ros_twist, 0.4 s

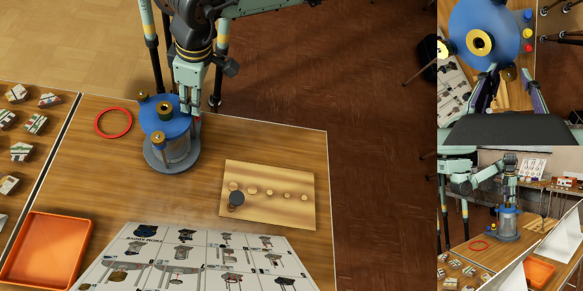R 547 87 984, 0 0 -100, -98 18 0, 42. Base. Camera 883 134 1457, -43 4 -90, -8 99 8

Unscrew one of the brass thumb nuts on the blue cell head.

twist: {linear: {x: 0.001, y: -0.002, z: 0.000}, angular: {x: 0.01, y: 0.01, z: -1.99}}
gripper: {position: 0.042}
cmd_vel: {linear: {x: 0.000, y: 0.000}, angular: {z: 0.000}}
